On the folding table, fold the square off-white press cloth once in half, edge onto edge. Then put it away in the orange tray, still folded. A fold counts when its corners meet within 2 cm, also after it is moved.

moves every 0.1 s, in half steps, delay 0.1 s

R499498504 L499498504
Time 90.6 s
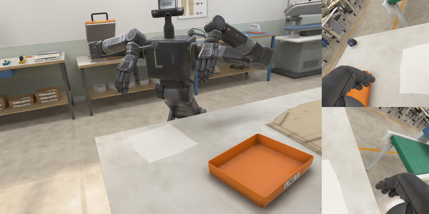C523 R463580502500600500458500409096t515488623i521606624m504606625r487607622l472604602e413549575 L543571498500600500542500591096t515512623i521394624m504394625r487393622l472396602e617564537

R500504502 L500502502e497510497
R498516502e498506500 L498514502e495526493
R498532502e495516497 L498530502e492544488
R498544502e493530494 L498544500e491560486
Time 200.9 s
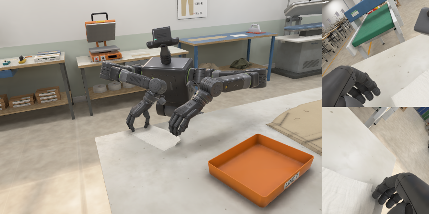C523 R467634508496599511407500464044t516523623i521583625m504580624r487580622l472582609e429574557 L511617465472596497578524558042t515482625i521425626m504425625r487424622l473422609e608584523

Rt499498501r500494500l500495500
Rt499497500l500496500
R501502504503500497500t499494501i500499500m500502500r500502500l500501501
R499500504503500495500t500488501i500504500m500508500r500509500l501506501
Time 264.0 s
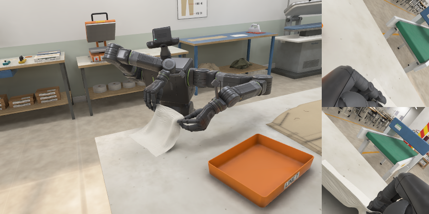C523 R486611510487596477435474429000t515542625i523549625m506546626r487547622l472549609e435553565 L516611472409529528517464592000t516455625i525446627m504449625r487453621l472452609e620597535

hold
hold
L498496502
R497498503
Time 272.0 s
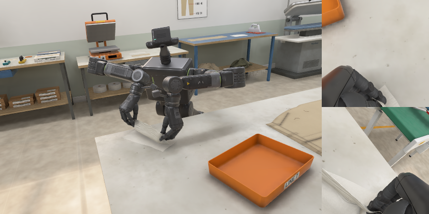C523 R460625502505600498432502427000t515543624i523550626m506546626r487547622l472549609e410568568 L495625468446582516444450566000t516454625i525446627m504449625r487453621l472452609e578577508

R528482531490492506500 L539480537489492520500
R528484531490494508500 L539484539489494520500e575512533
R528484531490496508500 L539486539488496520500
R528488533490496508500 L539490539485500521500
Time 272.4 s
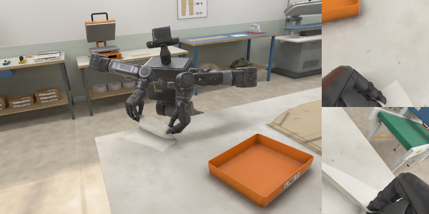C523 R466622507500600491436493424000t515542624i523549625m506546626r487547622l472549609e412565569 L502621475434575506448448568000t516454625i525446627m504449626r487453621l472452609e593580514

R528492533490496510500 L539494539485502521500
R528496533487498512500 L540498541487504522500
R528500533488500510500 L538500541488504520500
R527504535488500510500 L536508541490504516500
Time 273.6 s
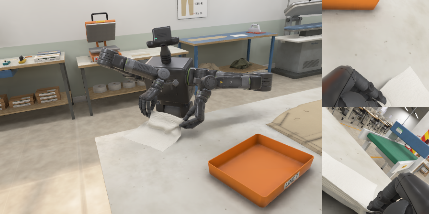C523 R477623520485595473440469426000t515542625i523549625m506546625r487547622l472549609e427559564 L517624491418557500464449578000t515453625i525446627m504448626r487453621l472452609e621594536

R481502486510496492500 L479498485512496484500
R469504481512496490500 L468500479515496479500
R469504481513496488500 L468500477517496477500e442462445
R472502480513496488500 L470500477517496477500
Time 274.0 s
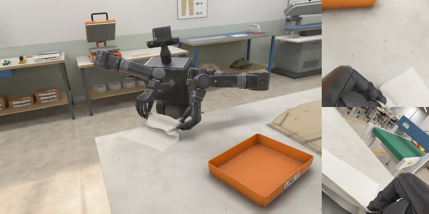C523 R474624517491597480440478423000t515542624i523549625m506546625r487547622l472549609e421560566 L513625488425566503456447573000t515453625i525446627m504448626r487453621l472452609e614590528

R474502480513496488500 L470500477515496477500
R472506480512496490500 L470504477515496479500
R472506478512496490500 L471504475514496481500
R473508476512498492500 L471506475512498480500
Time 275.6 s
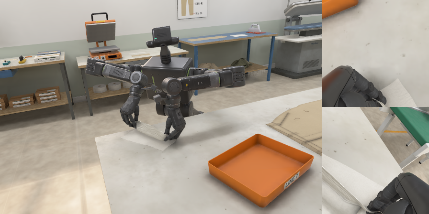C523 R461629504508600501441505419000t515543624i523550626m506547626r487547622l472549609e407570570 L498629473452586520434450556000t516453625i525446627m504449626r487453621l472452609e578577508

R479504483512494492500 L486502491506494493500
R472506478515492489500 L480506488508494491500
R474506476515492487500 L480506488508494491500
R476508476517494487500 L481506486508494491500
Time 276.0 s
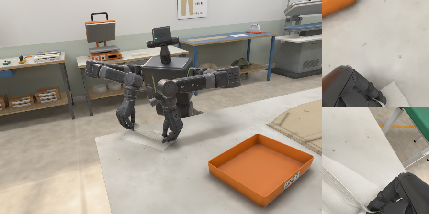C523 R457630501513599510445516418000t515543624i523550626m506547626r487547622l472549609e405573570 L495630471455587522430451552000t516453625i525446627m504449626r487453621l472452609e572577507

R478508477519498488500 L483506484506496493500
R480508479519500488500 L483506484506498493500
R483506482515500489500 L486506487
R488502489508498493500 L491502494503500497500
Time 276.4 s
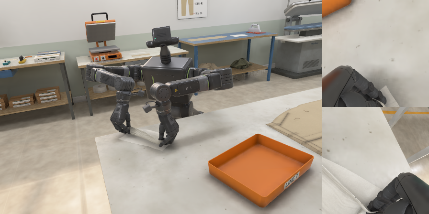C523 R453632496521595524449532420000t515543624i523550626m506547626r487547622l472549609e406577568 L492632467460588525426452548000t516453625i525446627m504449626r487453621l472452609e563577505

L496498499500500498500
R499498504500500500500
R501498504
hold
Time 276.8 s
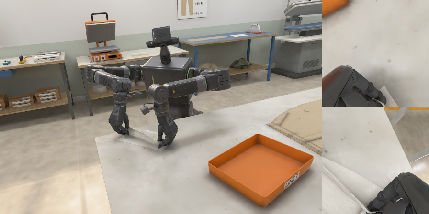C523 R452633495523594526450534421000t515543624i523550626m506547626r487547622l472549609e406579567 L491633466460588525426453548000t516453625i525446627m504449626r487453621l472452609e561578505

hold
hold
R500498500
hold
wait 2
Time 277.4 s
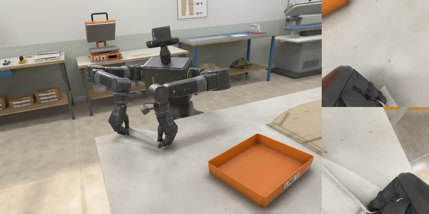C523 R452633495523594526450534421000t515543624i523550626m506547626r487547622l472549609e407579567 L491633466460588525426453548000t516453625i525446627m504449626r487453621l472452609e561578505

R499504504 L500496502
R499510504 L502494502
R500510502 L503494505
L504496509
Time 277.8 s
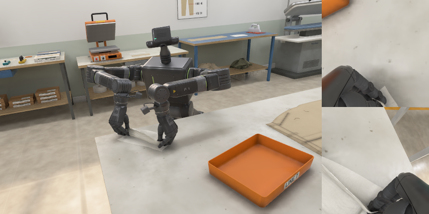C523 R452634495523594526450534421000t515543624i523550626m506547626r487547622l472549609e406579567 L491632466460588525426453548000t516453625i525446627m504449626r487453621l472452609e561578505

L506498511
L507498514
L509496516
L509496516
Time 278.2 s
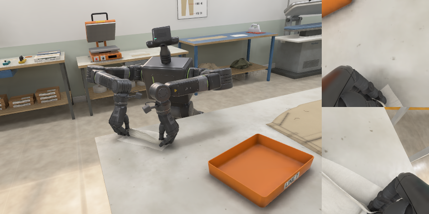C523 R452634494523594526450534421000t515543624i523550626m506546625r487547622l472549609e407579567 L493632469460588525426453548000t516453625i525446627m504449626r487453621l472452609e563577505

L507498514
L506498510
L503498507
hold
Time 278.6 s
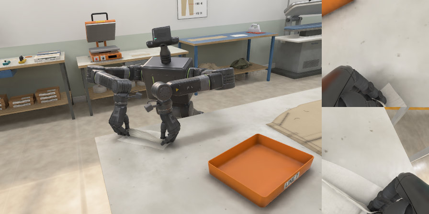C523 R452634494523594526450534421000t515543624i523550626m506546625r487547622l472549609e407579566 L494632471460588525426453548000t516453625i525446627m504449626r487453621l472452609e565577506

L500498502
hold
hold
R499500504 L500504502
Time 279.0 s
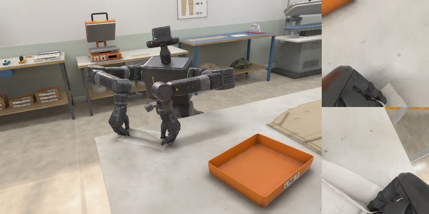C523 R452634494523594526450534421000t515543624i523550626m506546625r487547622l472549609e407579566 L494632471460588525426453548000t516453625i525446627m504449626r487453621l472452609e565577506

R499496504 L500510502
R498494500 L500508502
R497492497
R493492492
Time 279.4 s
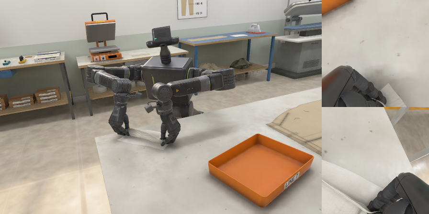C523 R452633494523594526450534421000t515543624i523550626m506547626r487547622l472549609e407579566 L494633471460588525426453548000t516453625i525446627m504449626r487453621l472452609e566578506

R492494488
R491496486
R490498488
R492498490
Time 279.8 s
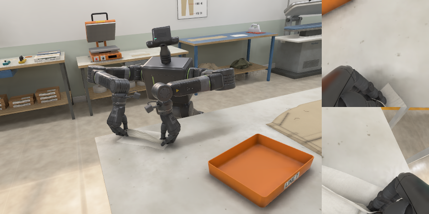C523 R450633491523594526450534421000t515543624i523550626m506547626r487547622l472549609e408579566 L494633471460588525426453548000t516453625i525446627m504449626r487453621l472452609e566578506

R495498493
hold
R498498500
hold
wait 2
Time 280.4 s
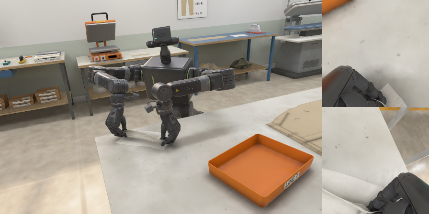C523 R450633490523594526450534421000t515543624i523550626m506547626r487547622l472549609e409580565 L494633471460588525426453548000t516453625i525446627m504449626r487453621l472452609e566578506

R500496502t503529486m499492495r500501500
R500494502t502518492i497491496m498499498r499507501l498506501
Rt501495499i499507500m499516502r499517501l498516502
R500494502t500479501i500519500m500523501r499523500l500523501
R500492502t500475501i499521500m500519500r500517499l501517499
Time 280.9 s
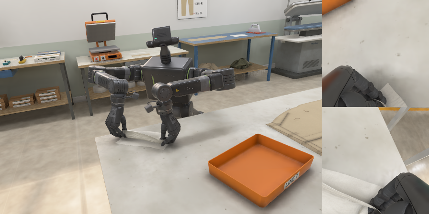C523 R450632490523594526450534421000t515542623i522554626m504556626r486558623l470560611e409580565 L494633471460588525426453548000t516453625i525446627m504449626r487453621l472452609e566578506

R500492502i499517499m500511498r501510499l502508499
R499492504t500493499i499507499m500506499r501505499l501505499
R500490502t500499500i500501500
R498478500
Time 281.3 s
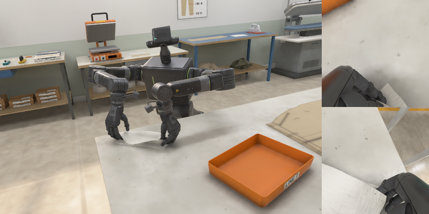C523 R450631490523594526450534421037t515520624i521573625m504572625r487573621l472574610e409579565 L494633471460588525426453548000t516453625i525446627m504449626r487453621l472452609e566578506

R498462500t500501500
R493444503496500501500
R484432507491502504500
R468432518482502506500 L499502504
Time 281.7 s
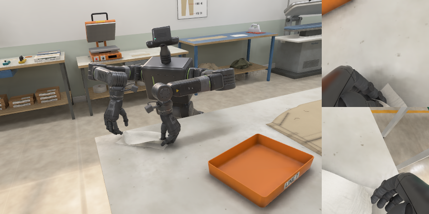C523 R449622490522594524449532420036t515521624i521572626m504573625r487573621l472575609e409576566 L494633471460588525426453548000t515453625i525447627m504449626r487453621l472452609e566578506

R457442528473502511500
R450452532469504512500e446468560
R450458534471504512500
R457466530475502511500
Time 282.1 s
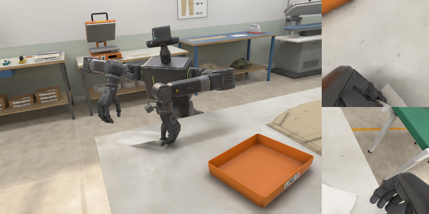C523 R439611494515599505446513417036t515521624i521572626m504573625r487574621l472575609e401569575 L494633471460588525426453548000t515453625i525447627m504449626r487453621l472452609e566578506

R468478524480502508500
R483486513489502504500
hold
hold
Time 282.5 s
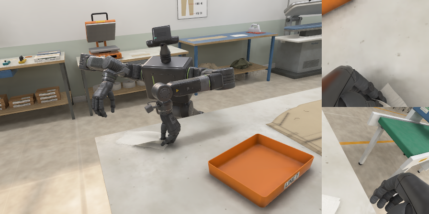C523 R434607497511599493444500417036t515521624i521572626m504573625r487574621l472575609e394566584 L494633471460588525426453548000t515453625i525447627m504449626r487453621l472452609e566578506

hold
L499496504t503474488i494516493m501507496r500498501l500497501
L499490504t501495497i496504497m500494499r500492500l498488502
L500486502t501515500i499485500m500483500r499477501l499476501
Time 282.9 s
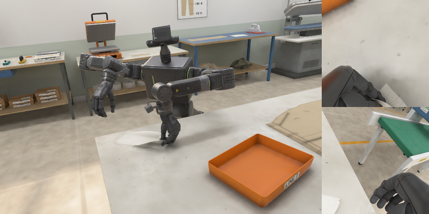C523 R434607497511599494444501417036t515521624i521572626m504573625r487574621l472575609e394566584 L494633471460588525426453548000t513452624i522445627m504448626r487452622l472450610e566577506

L502484500t502528500i500483499m500480500r500478500l501475499
L504486499t503530500i499481498m500484499l502484498
L507490495t500518500i499490499m500491500r501491499l502493499
L510492492m500497500
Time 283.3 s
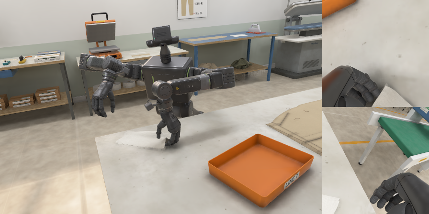C523 R434607497511599494444501417036t515521624i521572626m504573625r487574621l472575609e394566584 L495631470460588525426453548038t516479624i521426625m504426625r487429622l472424609e566577506

L515492489t499501500l500499500
L520486484
L523478480t500499500
L524466485495500497500
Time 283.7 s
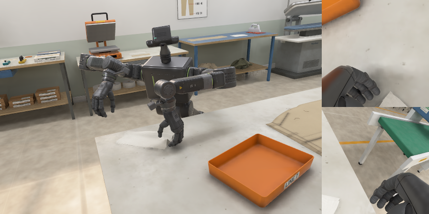C523 R434607497511599494444501417036t515521624i521572626m504573625r487574621l472575609e394566584 L498629467460588525426453547043t515482624i521425625m504425625r487425621l472422609e567576506

L522454494488498491500
L510448510481498486500
L498450526475496482500e487456514
L484460537474496480500
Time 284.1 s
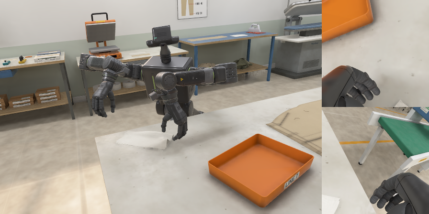C523 R434607497510599493444500417036t515521624i521572626m504573625r487574621l472575609e394567584 L502619467468594513421466551042t515481624i521425625m504425625r487425621l472422609e568570509

L475472540474496480500
L472480537477498483500e463462512
R502498502 L479490532482498488500e464464513
L488494520491498494500e477476509
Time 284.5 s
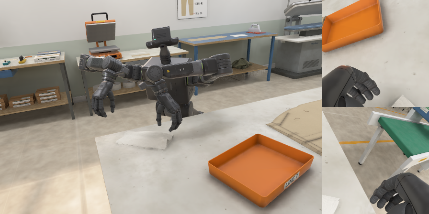C523 R433607497511599494444501417036t515521624i521572626m504573625r487574621l472575609e394567584 L497615473479598498417483554042t515481624i521425625m504425625r487425621l472422609e563564510

hold
hold
hold
hold
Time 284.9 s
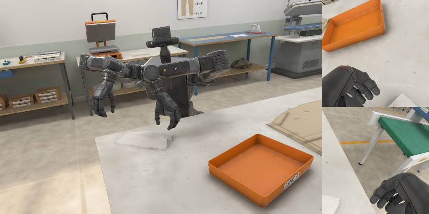C523 R434607497511599494444501417036t515521624i521572626m504573625r487574621l472575609e394567584 L497615474481598496417486553042t515481624i521425625m504425625r487425621l472422609e560560512

hold
L501496504
hold
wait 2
R486498515 L489498506498520498500t500506500i500495500m500494500r500494500l500494500
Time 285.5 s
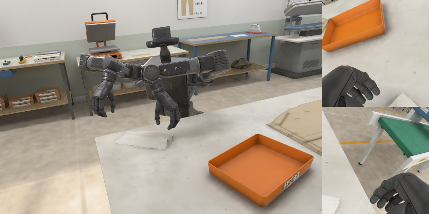C523 R434607497511599494444501417036t515521624i521572626m504573625r487574621l472575609e394567584 L497615474480598496417486553042t515481624i521425625m504425625r487425621l472422609e560560512

R471498529500498500500 L476496509497540497500t500512500i500489500m500489500r500488500l500488500
R461498537500496500500 L466496513495556497500t500516500i500484500m500485500r500485500l501488499
R459498538500496500500 L460496514493566496500t500516500i500485500m500485500r500485500l501490497
R461498539500496500500 L458496513493570494500t500510500l500493497e512502501
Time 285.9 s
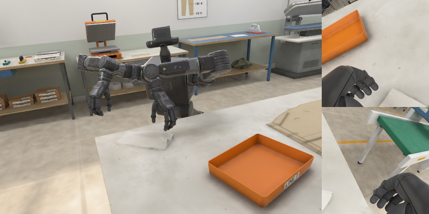C523 R428607502511599494446501416036t515521624i521572626m504573625r487574621l472575609e390568589 L491615476482598499436489576069t515495624i521411626m504411626r487411622l473410609e561560512

R461498539e474506545 L456496513493574496500e510502500
R461498539500496500500 L456496513493572496500e513506499
R463496537 L458496513495572497500e511514494
R467498532500498500500 L460498514495574497500e514518493
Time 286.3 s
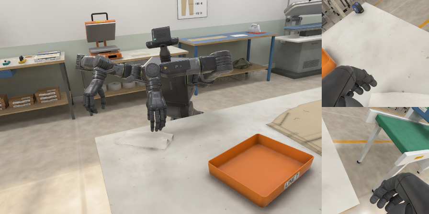C523 R419607510511599494448500415036t515521624i521572626m504573625r487574621l472575609e384570599 L482614479486599503483495598083t515502624i521405626m504404625r487404622l473407608e564561512

R472498525500498500500 L460498514495574497500e516518493
R486498515 L462500514494572499500e514520493
L463504512494572499500
L465506511494574499500
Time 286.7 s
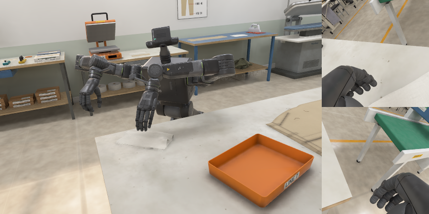C523 R414607514511599494449500414036t515521624i521572626m504573625r487574621l472575609e380571606 L473615482491599505536498593083t515502624i521405626m504404625r487404622l473406608e566565510

L467508511497574497500
L468508514497572497500
L468508514496574499500e485532486
L470510514498574500500
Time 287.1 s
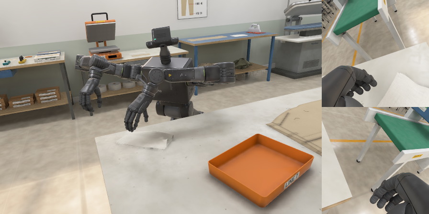C523 R414607514511599494449500414036t515521624i521572626m504573625r487574621l472575609e380571606 L466617484496600506578499562083t515502624i521405626m504404625r487404622l473406608e566572507

L470512514498574500500
L472514514496574499500
L473514513496572499500
L475512511496568499500
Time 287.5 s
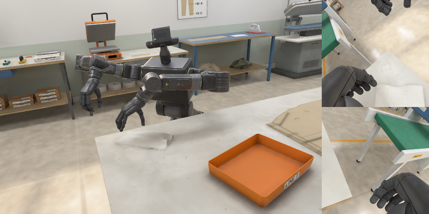C523 R414607514511599494449500414036t515521624i521572626m504573625r487574621l472575609e380571606 L460619486500600505599499513083t515502624i521405626m504404625r487404622l473406608e560580504

L477510511496560499500e442524496
L481508510498550500500e449514501
L488504508498538500500e457514501
L495502505498520500500e475510501
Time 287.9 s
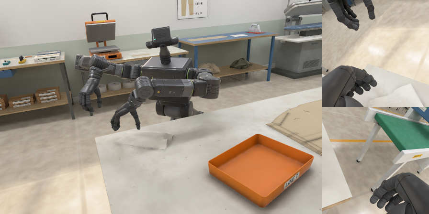C523 R414607514511599494449500414036t515521624i521572626m504573625r487574621l472575609e380571606 L455622488503600504596498473083t515502624i521405626m504404625r487404622l473406608e549586503

hold
hold
L503496503500500500500
hold
hold
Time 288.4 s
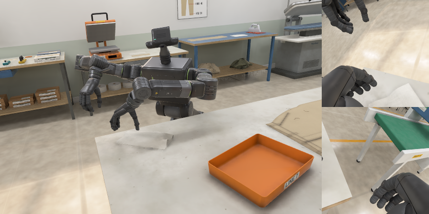C523 R414607514511599494449500414036t515521624i521572626m504573625r487574621l472575609e380571606 L455622488503600503595498467083t515502624i521405626m504404625r487404622l473406608e546587503

L502498500
L502498498
R504498501
hold
L504498501
hold
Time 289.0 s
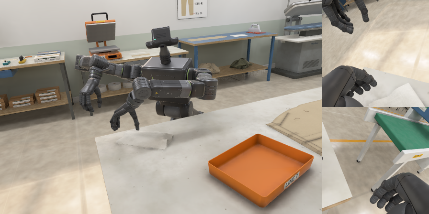C523 R414607514511599494449500414036t515521624i521572626m504573625r487574621l472575609e380571606 L455622488503600503595498468083t515502624i521405626m504404625r487404622l473406608e546587503

hold
L500518502502500502500
L500538502
L500548500504500501500
L502544500
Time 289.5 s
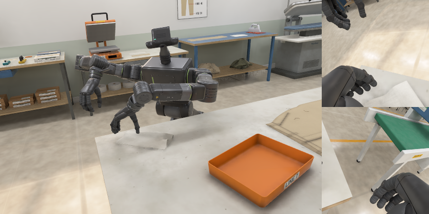C523 R415607514511599494449500414036t515521624i521572626m504573625r487574621l472575609e380571605 L454628488502600504595499467083t515502624i521405626m504404625r487404622l473406608e547589503

L502536502
L502528502
hold
L504506501
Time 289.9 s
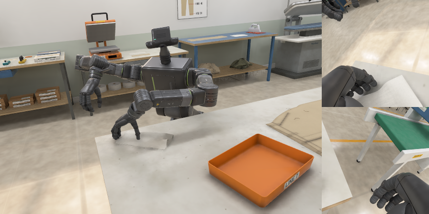C523 R415607514511599494449500414036t515521624i521572626m504573625r487574621l472575609e380571606 L454634488502600505595500468083t515503624i521405626m504404625r487404622l473406608e547594503

L502506500
hold
Lt500497500i500502500m500503500r500503500l499504501
L506506501t500495500i500504500m500506500r500505500l499506502e500496500
L508506500t500494500i500504500r500505500l500506501
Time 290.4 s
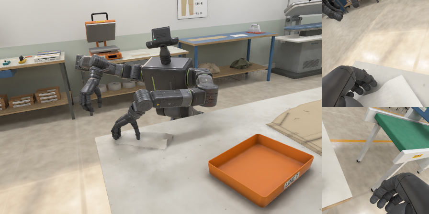C523 R415607514511599494449500414036t515521624i521572626m504573625r487574621l472575609e380572605 L454634488501600505595500467081t515502624i521407625m504405625r487407622l473413610e547594503

L509506498498500498500t500494500i500504500r500505500l500502500
L509508498499500496500t500493500i500504500m500506501r500505500l499499499
L511508498t500493500i500505500r500505500l499497498
L513508499t500493501i500505500r500505500l499496498
